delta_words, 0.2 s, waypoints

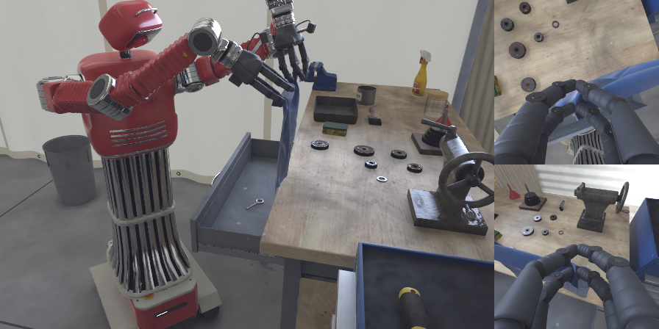R 96 276 952, 82 57 5, 7 0 -100, 0, tips 18 -4 147, 18 6 148, -18 6 148, -18 -10 148. L 154 284 1149, 28 94 -20, -58 0 -81, 0, tips 18 4 148, 18 -6 149, -18 -8 147, -18 6 147. Camera 744, 0 45 89, 100 -1 0

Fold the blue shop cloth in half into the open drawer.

R left 76 down 1 away 24 tipnear 1 tipleft 24t500517491i500475486m500476487r500525488 L left 82 up 3 away 24 tipaway 0 open 1t500482490i500528484m500524487r500476486
